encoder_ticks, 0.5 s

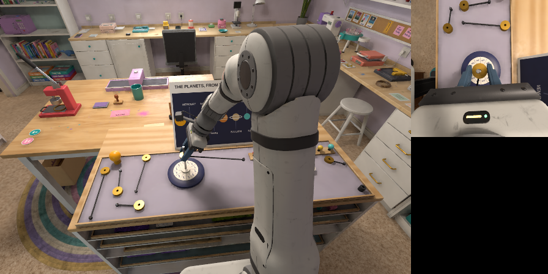R joints -7 20 116 41 50 65, 505 164 123, -3 50 -86, 100 6 0, 34. Torso joints 520. Base. Camera 6 140 658, 73 -8 -67, -11 -99 0
1973,2271,3370,2512,2621,2787,34,520,0,0,2048

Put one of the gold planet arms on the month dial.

1975,2335,3393,2565,2558,2706,0,521,0,0,2048
